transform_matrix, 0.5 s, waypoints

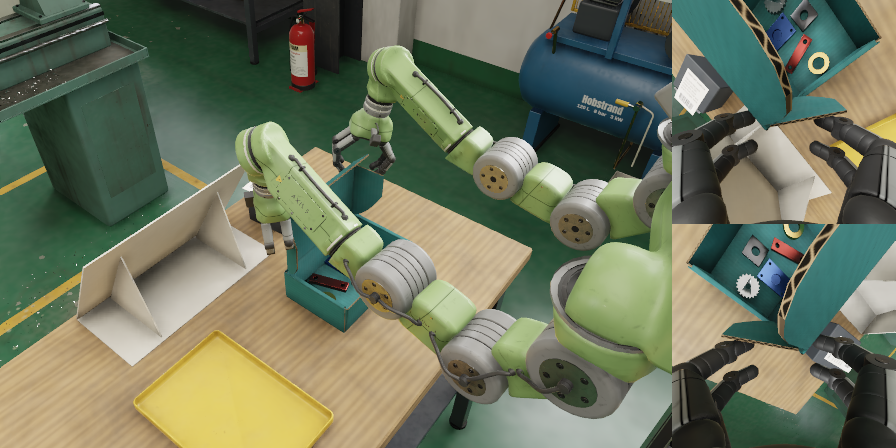R 697 -165 207, 15 21 -97, 74 63 25, 61, tips 19 -38 139, 18 38 139, -18 38 139, -18 -38 138. L 698 102 207, 15 -20 -97, -73 64 -25, 60, tips 19 38 139, 18 -38 139, -18 -38 138, -18 38 138. Base. Camera 67 713 1018, 46 -58 -67, -78 -62 0
right matrix: -0.659 0.737 0.148 0.697 0.749 0.628 0.210 -0.165 0.062 0.249 -0.966 0.207; gripper: 0.061; thumb: 0.019 -0.038 0.139; index: 0.018 0.038 0.139; middle: -0.018 0.038 0.139; ring: -0.018 -0.038 0.138
left matrix: -0.665 -0.732 0.148 0.698 -0.744 0.636 -0.205 0.102 0.056 -0.246 -0.968 0.207; gripper: 0.060; thumb: 0.019 0.038 0.139; index: 0.018 -0.038 0.139; middle: -0.018 -0.038 0.138; ring: -0.018 0.038 0.138
base: 0.000 0.000 0.000

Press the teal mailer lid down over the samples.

right matrix: -0.783 0.583 0.216 0.658 0.622 0.730 0.285 -0.133 0.009 0.357 -0.934 0.191; gripper: 0.060; ring: -0.018 -0.038 0.139
left matrix: -0.783 -0.585 0.212 0.660 -0.623 0.730 -0.281 0.071 0.010 -0.352 -0.936 0.193; thumb: 0.018 0.038 0.139; index: 0.018 -0.038 0.138; ring: -0.018 0.038 0.139
